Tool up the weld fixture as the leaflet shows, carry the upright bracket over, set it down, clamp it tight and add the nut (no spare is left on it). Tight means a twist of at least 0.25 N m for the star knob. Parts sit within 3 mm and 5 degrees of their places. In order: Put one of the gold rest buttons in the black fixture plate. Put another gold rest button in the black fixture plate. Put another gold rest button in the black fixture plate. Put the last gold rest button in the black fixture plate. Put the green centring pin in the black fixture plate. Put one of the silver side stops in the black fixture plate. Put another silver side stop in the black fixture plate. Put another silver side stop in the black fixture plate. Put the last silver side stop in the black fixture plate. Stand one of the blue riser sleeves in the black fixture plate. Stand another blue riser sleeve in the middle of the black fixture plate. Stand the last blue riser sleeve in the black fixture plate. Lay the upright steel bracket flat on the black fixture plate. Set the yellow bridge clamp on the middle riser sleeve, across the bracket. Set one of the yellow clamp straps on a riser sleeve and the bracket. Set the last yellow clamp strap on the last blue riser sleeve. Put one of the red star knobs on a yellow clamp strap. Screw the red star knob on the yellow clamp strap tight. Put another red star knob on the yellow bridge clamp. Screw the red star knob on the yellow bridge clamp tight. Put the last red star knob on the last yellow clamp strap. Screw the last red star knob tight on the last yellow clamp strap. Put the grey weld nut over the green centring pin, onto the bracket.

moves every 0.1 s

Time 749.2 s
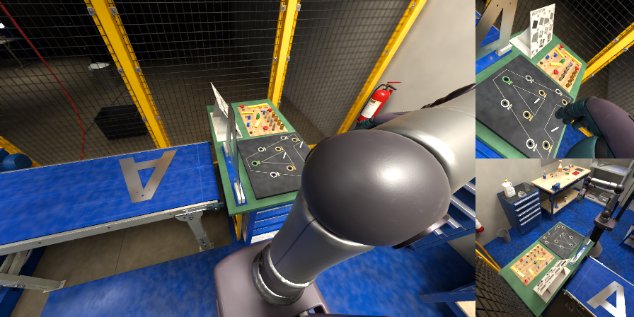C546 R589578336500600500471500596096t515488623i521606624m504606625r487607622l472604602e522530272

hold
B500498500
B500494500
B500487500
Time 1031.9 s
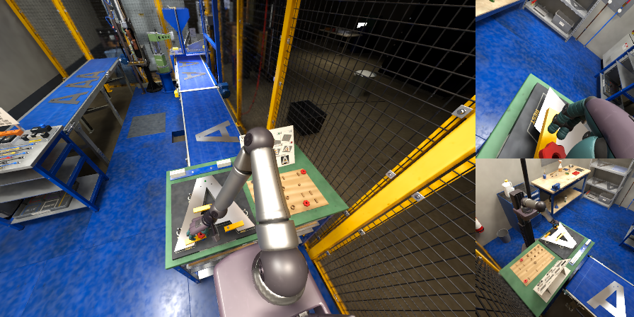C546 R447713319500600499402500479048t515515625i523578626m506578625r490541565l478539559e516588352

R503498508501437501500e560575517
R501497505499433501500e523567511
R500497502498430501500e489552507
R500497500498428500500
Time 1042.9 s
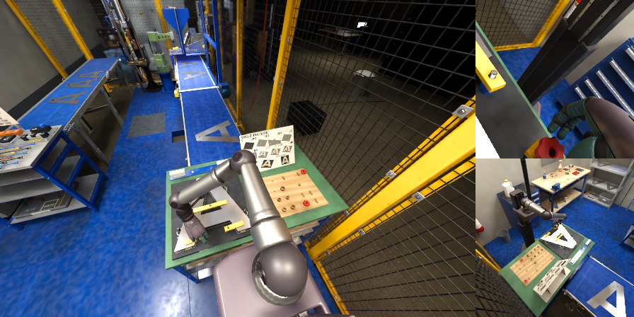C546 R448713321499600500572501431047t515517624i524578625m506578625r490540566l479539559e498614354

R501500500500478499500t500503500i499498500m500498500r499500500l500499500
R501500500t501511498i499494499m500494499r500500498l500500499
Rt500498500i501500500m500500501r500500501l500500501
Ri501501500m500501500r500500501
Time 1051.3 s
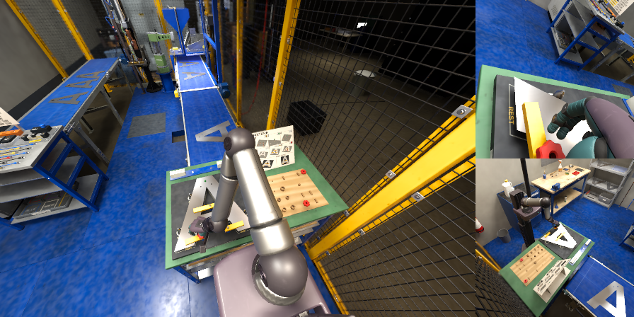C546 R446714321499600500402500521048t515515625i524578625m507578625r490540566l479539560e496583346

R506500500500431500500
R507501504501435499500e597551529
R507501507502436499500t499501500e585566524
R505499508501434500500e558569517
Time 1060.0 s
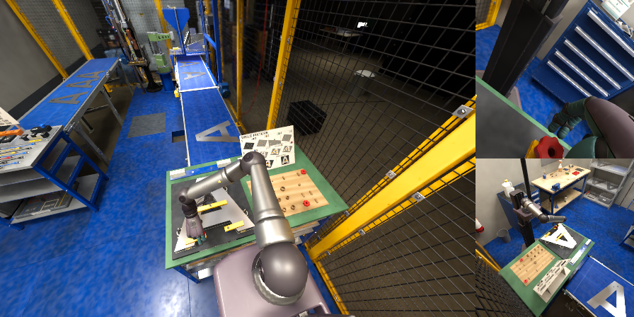C546 R448714321501600500532500405050t518515624i524579625m506579625r490540561l478540555e510619357

R501500500500476501500t497501500i500498500m500499500r500501504
R501500500500456500500l501500504
R500499499500442500500r500500502
R500499499500435499500l500500501e449495486
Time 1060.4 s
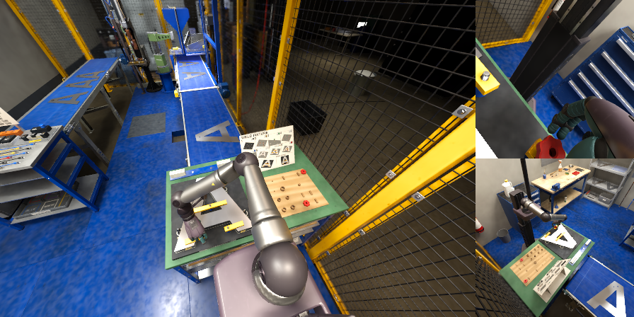C546 R448714321499600500565500424048t515515624i524577625m506578625r490541565l479539559e501618355

R501499499501433499500
R501499500501432499500
R501499500501432500500
R501499500500432500500
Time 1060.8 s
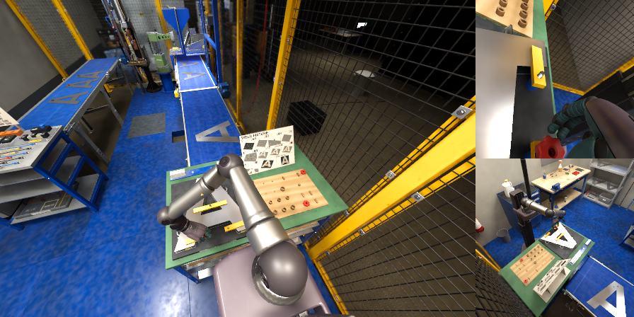C546 R448715321499600500599501490048t515515624i524577625m506578625r490540566l479539560e487615350

R501498500500432499500
R501498499501432499500e479480487
R501498499501432499500
R501499499501437500500
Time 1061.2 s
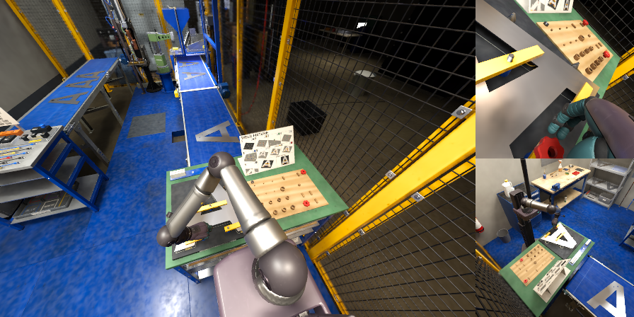C546 R448715322500600500578500562048t515515624i524577625m506578625r490540566l479539560e480608346

R501499498500456500500
hold
hold
Rt500501500
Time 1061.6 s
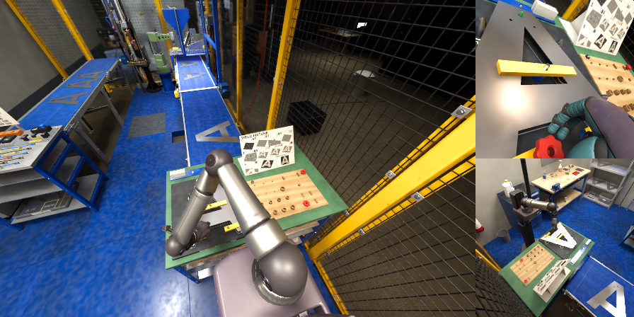C546 R448714322500600500549500587048t515515624i524577625m506578625r490540566l479539560e478604345

Rt501509499i500496500m500496499r500500499l500500499
Rt500501500i500500501m500499500r500500501l501500500
Rt501512499i500494500m500494499r500500499l500500499
Rt501521496i499489498m500490498r500500497l500500497
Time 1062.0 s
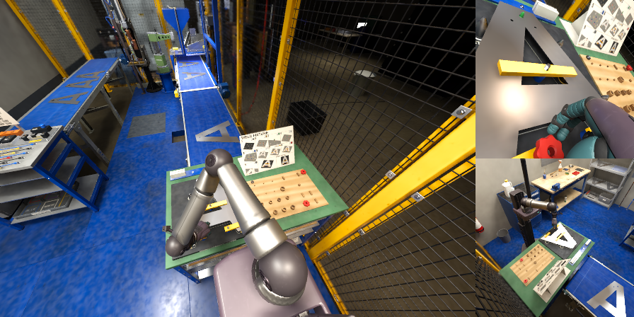C546 R448714321500600500549500587041t515520624i524575626m506575625r490540566l479539559e478604345

Rt503533490i498483496m499484495l501500497
Rt504538485i498481495m499483494r500500497
Rr500500497l501501498
Rt505540484i498479494m500481494l500500498
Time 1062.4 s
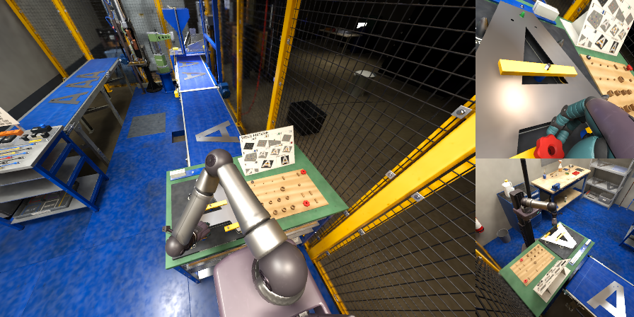C546 R448715321500600500549500587033t515523624i524572625m506571624r490540561l479540555e479604345

Rr500500497l500500498
Rm500481493r500500497l500500498
Rt505540483l500501498
hold
Rr499501498l500501499
hold
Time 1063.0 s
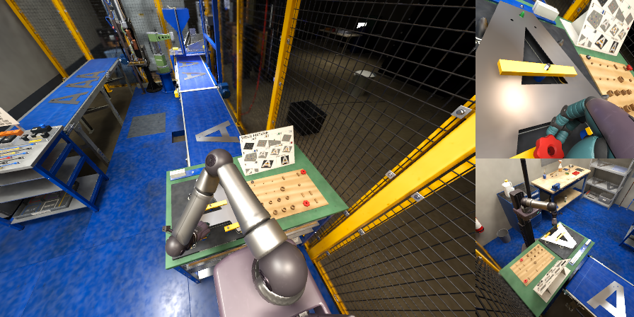C546 R448714321500600500549500587033t515523624i524571625m506571625r490541558l479540552e479604345

R502499501501513500500
R502499501501535500500t505539484m499482493r500502499l500501499e503516504
R502499501501541500500
R502499500500531500500t510539484i497482494
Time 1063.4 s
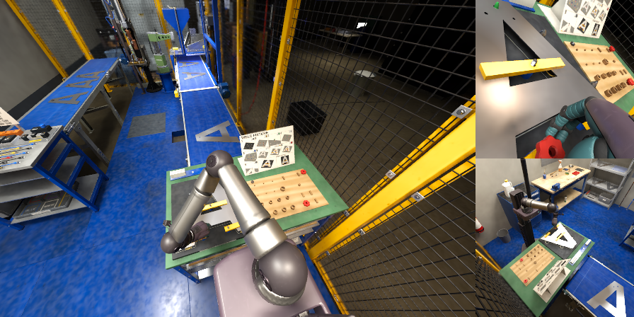C546 R448714322500600501570500572033t507523624i524569625m507572625r490542556l478542551e479606346

Rt515536487i497485496m499482494
Rt515534488i497488497m499483494
Rt516533489
Rt515532489i498489497m498484494
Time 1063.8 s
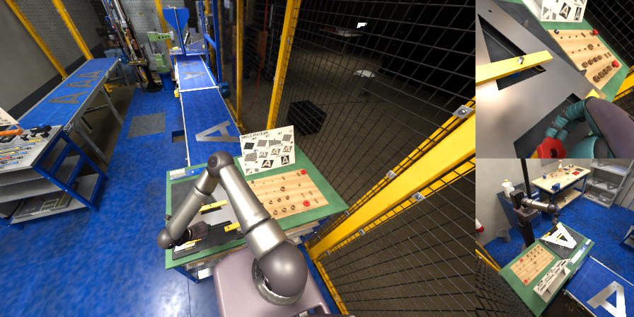C546 R447714322500600501578500563033t509523624i524568625m507572625r490543556l478542551e480608346

R504500497500505500500t515530490i498490497
R504500497500515500500t514529491m498485495
R504500498500524500500t514531489i497489496m499484494
R503499499499522500500t513535487i496485496m500483494
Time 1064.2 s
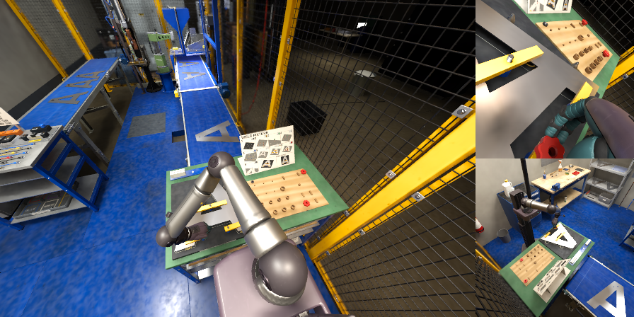C546 R448714322500600501586500551033t512523624i526570625m506571625r490543556l478542551e480609347

Rt514537485i496484495
Rt515539484i496483495m499481493
R502499500500504500500t515539484
Rt516539484
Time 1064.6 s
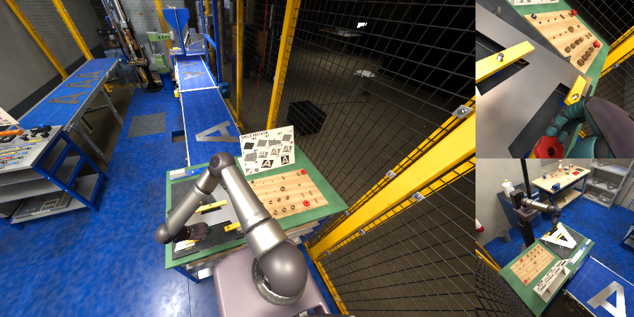C546 R448714321500600500590500544033t511523624i525570625m506571625r490543556l478542551e481610347

Rt515537486m499483494
Rt508519495i498492498m499492497
Rt500499500i500501500m500501500
Rt500498500i500503500m500502500
Rt501496500i500504500m500504500
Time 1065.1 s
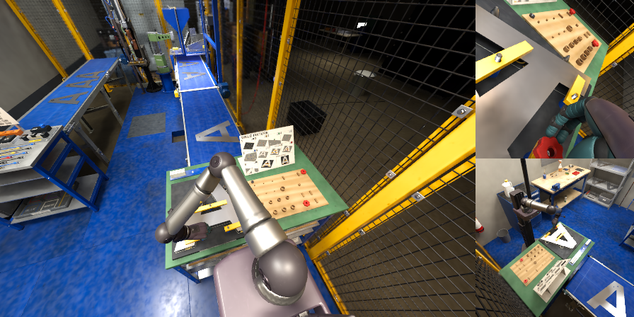C546 R448714322500600500590500543037t510520624i525572625m506572625r490543556l478542551e481610347

Rt503492500i500508500m500509500r500499502l500499502
Rt504493500i499505500m500506500r500499504l501497503
Rt503497500i499503500m500502500r500497505l501498505
Ri499501500m500500501r500499506
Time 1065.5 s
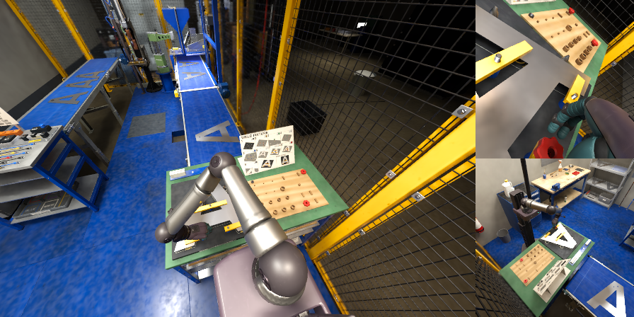C546 R448714322500600500591500542050t514513624i524578625m506579625r490540561l479539555e481610347

R501492499t501499500i500503500m500502500l500500502
R501479499i500503500m500503500r500501503l500500502
R504464501500498500500r500500502
R509454505500496500500r500500502l500500502e518468503
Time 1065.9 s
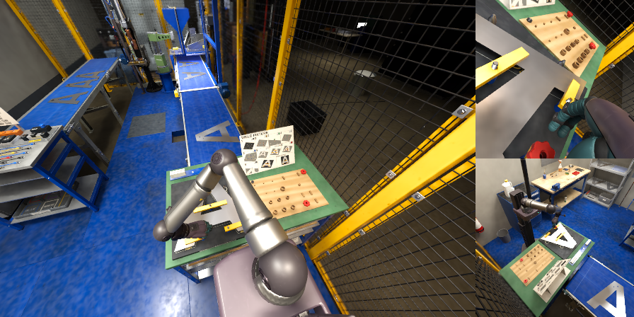C546 R448707322500600500590500543054t515513624i524581625m506581625r490541565l478539558e483606347

R519452513500490500500e529462505
R529456522500484500500l500500502e539459506
R538461528500479500500e549457506
R542464532500477500500
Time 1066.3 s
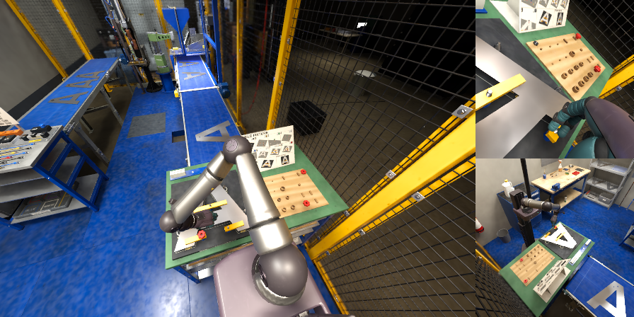C546 R457693329500600500581501559054t515512624i524581625m506581625r490541566l478539560e494593349

R544466532501476500500
R543467532501476500500
R538470528501478499500
R532475523500482499500
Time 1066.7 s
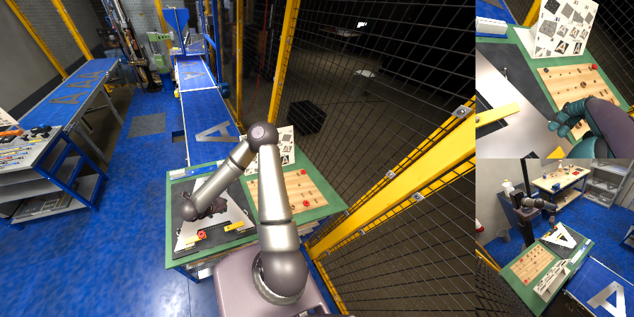C546 R470683339500600500563500578054t515512624i524581625m506581625r490541566l478539560e514578348

R523483515500488499500e536480490
R513490508
hold
hold
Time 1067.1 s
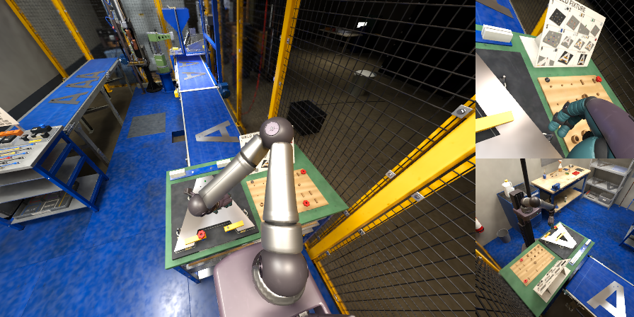C546 R474679343500600500557500582054t515512624i524581625m506581625r490541566l478539560e523573345

hold
hold
R501503499e500503500
R501510499e500510500
R501519499e500519500
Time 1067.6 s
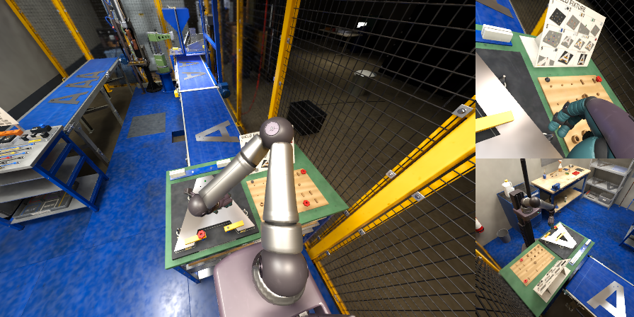C546 R474679343500600500557500582054t515512624i524581625m506581625r490541566l478539560e523573345

R501526499e500526501
R501528499e500529501
R501526499e501527500
R501519500e501520499
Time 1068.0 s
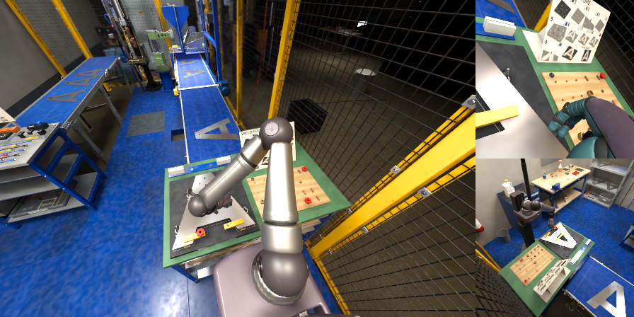C546 R474680342500600500557500582054t515512624i524581625m506581625r490541566l478539560e523573345

Re501511499
hold
hold
R501500499
hold
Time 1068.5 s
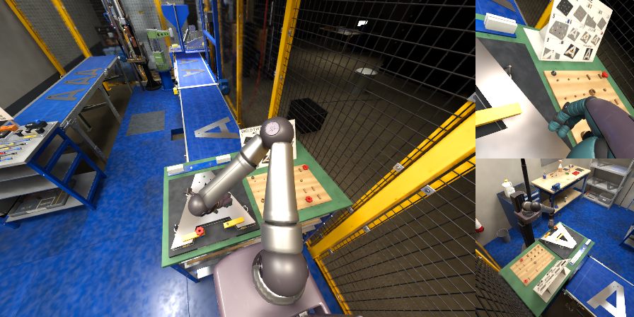C546 R474679343500600500557500582054t515512624i524581625m506581625r490541566l478539560e523572345

hold
R512498507500496499500
R524495517499492498500
R539493527498488498500
R549492533498486497500e560479476
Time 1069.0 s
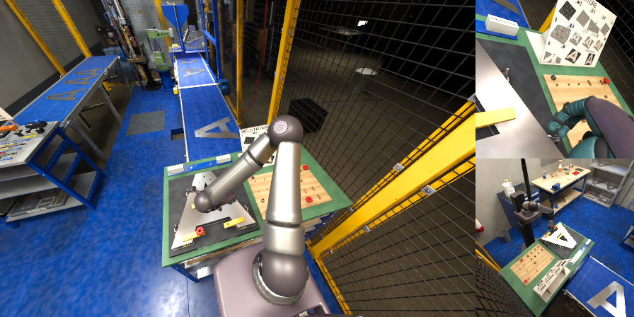C546 R480678347502600499551500586054t515512624i524581625m506581625r490541566l478539560e531569343

R556493535498484497500e565479469
R560494534498484497500e564480463
R562495531498483498500e561481457
R564497528499483498500e557483453
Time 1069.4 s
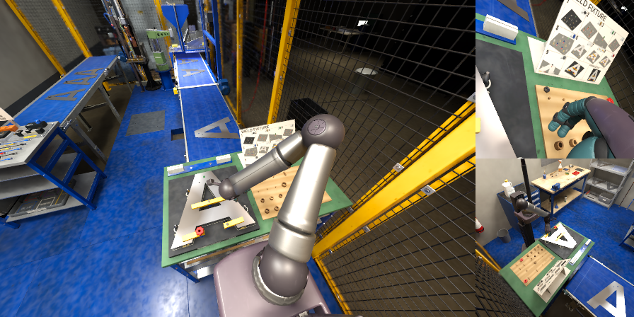C546 R498676358505600497535501594054t515512624i524581625m506581625r490541566l478539560e551563331

R566499524499484499500e552485451
R567501520500484499500e547488450
R568502516500485500500e542491449
R569505512500485500500e539495451
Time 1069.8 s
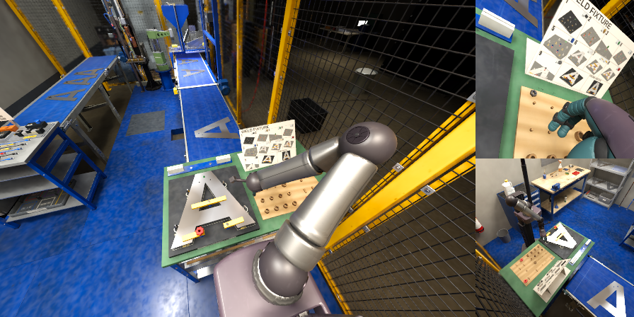C546 R519677366507600497517502599054t515512624i524581625m506581625r490541566l478539560e567558316

R569506509501486501500e535498452
R570508506501486502500e532502455
R570509504501487502500e529504458
R570509502501487502500e525506464
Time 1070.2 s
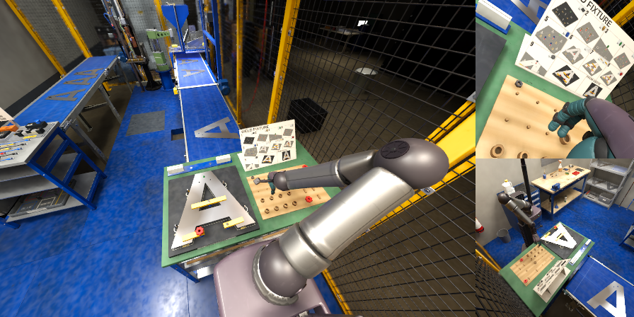C546 R542679370506600498501502600054t515512624i524581625m506581625r490541566l478539560e578558301

R570510502501487502500e520506471
R570510502500487502500e516507478
R569510502500486502500
R569509503501487502500
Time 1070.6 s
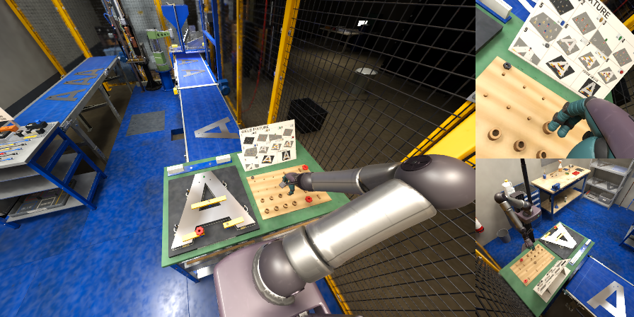C546 R564683371504600499486502599054t515512624i524581625m506581625r490541566l478539560e583560293

R569509504501487502500
R569511503501487502500
R566516503500487502500
R562523502500488502500
